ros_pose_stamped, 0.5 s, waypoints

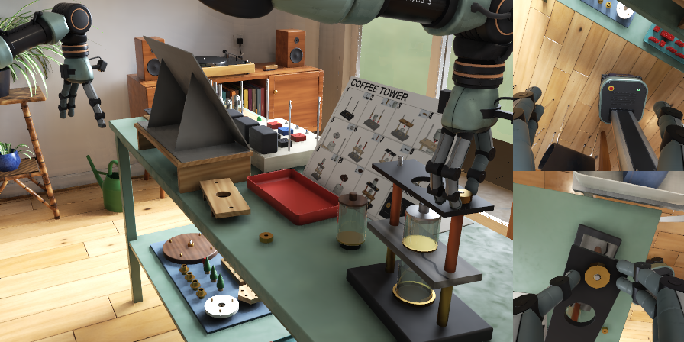R 380 -686 244, 0 0 -100, -98 20 0, 42, tips 0 -30 145, 12 29 146, -12 29 147. L 390 238 194, 0 0 -100, 0 -100 0, 126, tips 0 75 145, 12 -74 147, -12 -74 147. Base. Camera -308 -890 525, 72 59 -36, 63 -77 0
right_pose: {position: {x: 0.3800, y: -0.6861, z: 0.2444}, orientation: {x: -0.633, y: 0.774, z: 0.002, w: 0.000}}
right_gripper: {position: 0.0422}
right_thumb: {thumb_x: 0.0000, thumb_y: -0.0303, thumb_z: 0.1454}
right_index: {index_x: 0.0115, index_y: 0.0291, index_z: 0.1465}
right_middle: {middle_x: -0.0115, middle_y: 0.0288, middle_z: 0.1466}
left_pose: {position: {x: 0.3897, y: 0.2383, z: 0.1936}, orientation: {x: -1.000, y: 0.000, z: 0.001, w: 0.001}}
left_gripper: {position: 0.1261}
left_thumb: {thumb_x: 0.0000, thumb_y: 0.0752, thumb_z: 0.1454}
left_index: {index_x: 0.0115, index_y: -0.0741, index_z: 0.1465}
left_middle: {middle_x: -0.0115, middle_y: -0.0741, middle_z: 0.1465}
base: {forward: 0.0000, left: 0.0000, turn_left: 0.000}

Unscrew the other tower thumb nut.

right_pose: {position: {x: 0.3802, y: -0.6861, z: 0.2444}, orientation: {x: -0.635, y: 0.773, z: 0.002, w: 0.000}}
right_gripper: {position: 0.0241}
right_thumb: {thumb_x: 0.0000, thumb_y: -0.0206, thumb_z: 0.1454}
right_index: {index_x: 0.0115, index_y: 0.0197, index_z: 0.1464}
right_middle: {middle_x: -0.0115, middle_y: 0.0195, middle_z: 0.1466}
left_pose: {position: {x: 0.3897, y: 0.2382, z: 0.1936}, orientation: {x: -1.000, y: 0.000, z: 0.001, w: 0.001}}
